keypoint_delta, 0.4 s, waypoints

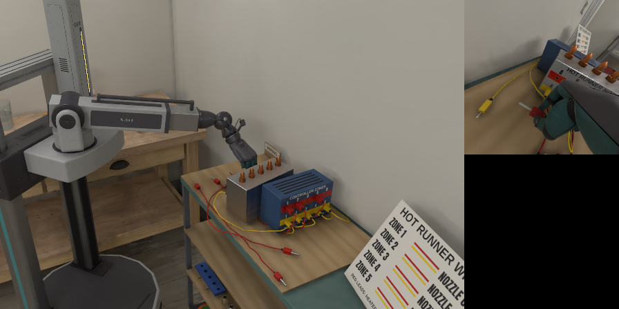R 90 959 1629, 17 97 16, 65 0 -76, 0, tips 15 39 121, 16 63 122, 7 32 70, -8 29 64, -17 31 56. Base. Camera 1884, 1 48 88, 100 -1 0

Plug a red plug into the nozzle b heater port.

R496497497522498492512498485t507535478i508459479m500500500r500499499l500500502 B500500500
